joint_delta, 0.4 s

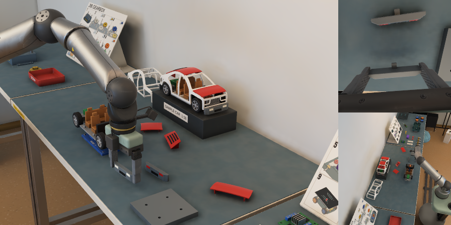R joints 23 64 -59 78 55 69 -93, 400 -507 44, 0 0 -100, 11 -99 0, 97. Torso joints 525. Base. Camera -82 -1468 671, 50 77 -39, 84 -54 0

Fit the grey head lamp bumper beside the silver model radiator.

R464449532529444482225490
